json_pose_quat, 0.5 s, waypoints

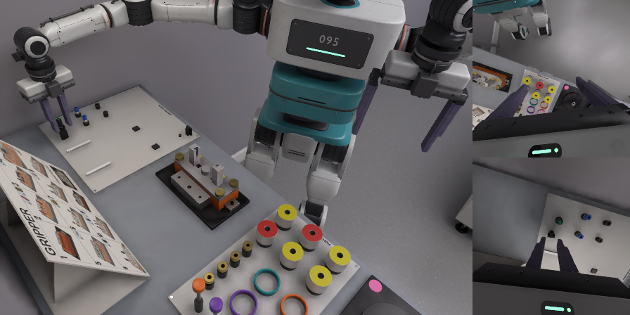R 388 -691 918, -1 0 -100, -92 38 1, 31. L 407 167 1174, 0 0 -100, 0 100 0, 128. Base. Camera 1012 -13 1613, -69 -15 -71, -29 95 8
{"right": {"position": [0.388, -0.691, 0.918], "rotation": [0.001, 0.555, -0.832, -0.003], "gripper": 0.031}, "left": {"position": [0.407, 0.167, 1.174], "rotation": [0.000, 0.000, 1.000, 0.000], "gripper": 0.128}, "base": [0.000, 0.000, 0.000]}

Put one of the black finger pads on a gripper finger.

{"right": {"position": [0.390, -0.690, 0.879], "rotation": [0.001, 0.551, -0.835, 0.001]}}
